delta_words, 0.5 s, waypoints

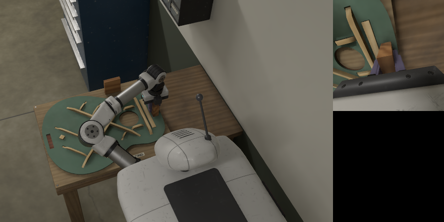R 40 1376 1097, 0 100 0, 92 0 39, 25. Base. Camera 1404, 6 78 62, 100 -7 0

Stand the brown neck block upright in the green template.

R down 3 cw 1 close 25 B500500500
